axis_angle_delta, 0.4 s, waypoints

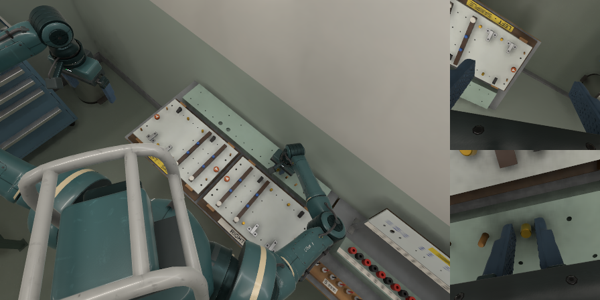R 526 -265 16, 1 0 -100, 32 95 0, 24. L 339 362 444, 0 0 -100, 0 100 0, 110. Base. Camera 67 -99 1047, 40 8 -91, 39 -92 9

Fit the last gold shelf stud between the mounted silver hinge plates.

right position: 0.0 0.1 -0.3; rotation: -0.61 0.27 -0.74 0.2; gripper: 0.0
left position: 0.0 0.0 0.0
base: 0.0 0.0 0.0
